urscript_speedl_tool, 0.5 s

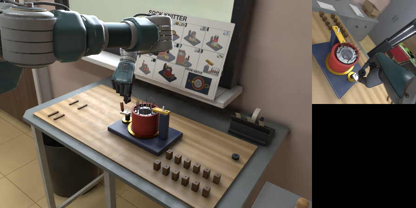R -92 500 953, -1 100 0, -20 0 -98, 10, tips 15 30 124, 16 64 125, 6 45 63, -10 43 56, -22 42 51. Base. Camera 636, 2 48 88, 100 -4 0

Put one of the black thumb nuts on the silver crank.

speedl(in_tool([0.001, 0.001, 0.041, 0.00, 0.00, 0.00]), a=5)
rq_move(255)
set_thumb([0.000, 0.000, 0.000])
set_index([0.000, 0.000, 0.000])
set_middle([0.000, 0.000, 0.000])
set_ring([0.000, 0.000, 0.000])
set_little([0.000, 0.000, 0.000])
set_base([0.000, 0.000, 0.000])
